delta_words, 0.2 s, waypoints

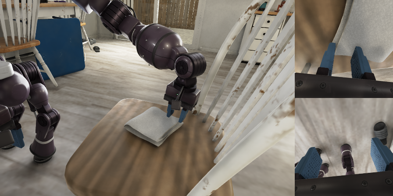R -305 303 283, 0 100 0, -35 0 -94, 94. L 114 334 521, -9 99 6, -85 -11 51, 32. Camera 836, 2 47 88, 100 -5 0

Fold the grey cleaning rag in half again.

R right 0 L right 1 up 23 near 1 tipaway 0 open 11
